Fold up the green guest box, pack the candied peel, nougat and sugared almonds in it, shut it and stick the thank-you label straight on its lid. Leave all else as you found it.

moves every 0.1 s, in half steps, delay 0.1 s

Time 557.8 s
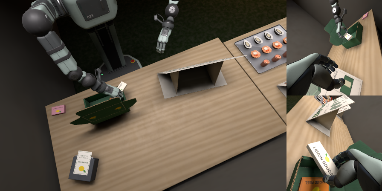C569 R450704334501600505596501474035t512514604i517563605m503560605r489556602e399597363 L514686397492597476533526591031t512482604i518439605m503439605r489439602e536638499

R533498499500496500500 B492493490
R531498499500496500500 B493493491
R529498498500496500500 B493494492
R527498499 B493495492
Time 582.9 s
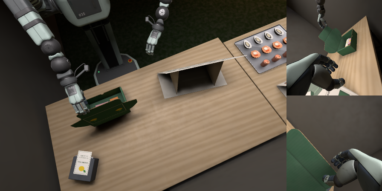C569 R429658300514593466535463414039t513514604i517565606m503565605r489566602e380578384 L500686395490597476540526588031t512482604i518439605m503439605r489439602e529638495

R501522488
hold
hold
hold
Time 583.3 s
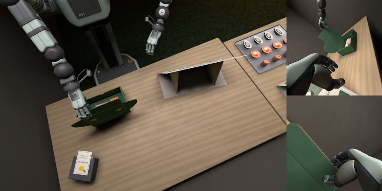C569 R430662297515593466535463414039t513514604i517565606m503565605r489566602e382582380 L500686395490597476540526588031t512482604i518439605m503439605r489439602e529638495

hold
hold
R498502500t500503500i500496500m500496500r500496500
R498504502t500504500i500494500m500495500r500495500
Rt500504500m500495500r500495500
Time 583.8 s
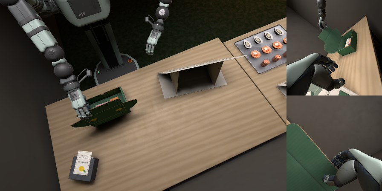C569 R429662298515593466535463414039t513514604i517565606m503565605r489566602e382582380 L500686395490597476540526588031t512482604i518439605m503439605r489439602e529638495

Rt500504500i500494500m500495500r500494500
R498500502t500504500i500494500m500495500r500494500
Rt500504500i500494500m500495500r500494500
Rt500504500i500494500m500495500r500494500
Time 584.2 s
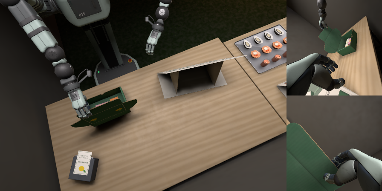C569 R430663298515593466535463414026t513519604i517557606m503558605r489558602e382582380 L500686395490597476540526588031t512482604i518439605m503439605r489439602e529638495

Rt500504500i500494500m500495500r500494500
Rt499504500i500494500m500495500r500494500
Rt499504500i500493500m500494500r500494500
Rt500504500i500493500m500494500r500494500
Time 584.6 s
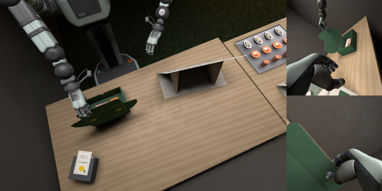C569 R430663297515593466535463414015t513523604i517550606m503552605r489551603e382582380 L500686395490597476540526588031t512482604i518439605m503439605r489439602e529638495

Rt500505500i500494499m500494500r500494500
Rt500505500m500494500r500495499
Rt500505500m500495499
Rt501506498i500496499m500498499r500496500
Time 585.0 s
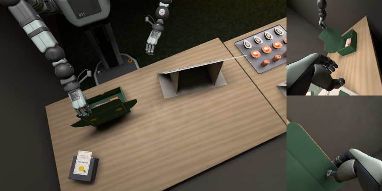C569 R430663298515593466535463414004t513528605i517543605m503545606r489544603e382582380 L500686395490597476540526588031t512482604i518439605m503439605r489439602e529638495

Rt502519492i499488495m501496497r501497499
Rt504530484i498481490m501493495r501495498
Rt505533482i498480489m501492495r502493497
Rm500492496r501494497
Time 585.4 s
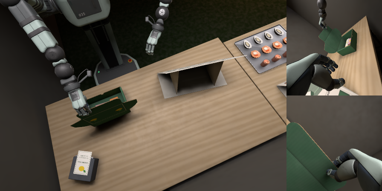C569 R430663298514593466535463414000t513530604i517541605m504542604r489542602e382582380 L500686395490597476540526588031t512482604i518439605m503439605r489439602e529638495

Ri498481490
Rr501494497
R495498505494500499500
R494498509489500495500
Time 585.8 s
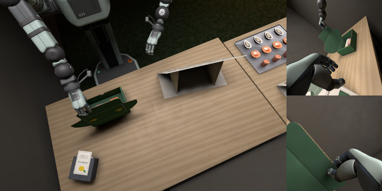C569 R430663298514593466535463414000t513531604i518541605m502541604r489542602e382582380 L500686395490597476540526588031t512482604i518439605m503439605r489439602e529638495

R495500513483502492500
R494500515481502492500
R494500515481500494500
R493502515481500492500
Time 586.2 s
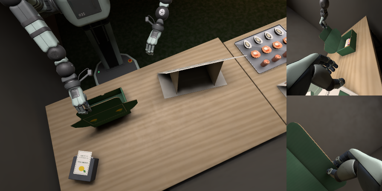C569 R429663299518588457533453418000t513531604i518540605m502541604r489542602e382582381 L500686395490597476540526588031t512482604i518439605m503439605r489439602e529638495

R491504514481500492500
R490504516481500492500
R492506517481502494500
R493508515483502492500
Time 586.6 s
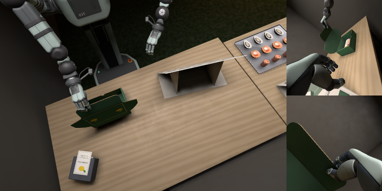C569 R428663302523581446531441425000t513531604i518541605m502541604r489542602e383583380 L500686395490597476540526588031t512482604i518439605m503439605r489439602e529638495

R493508515485500493500
R493510515485500494500
R493514515485500494500
R493516513487500493500
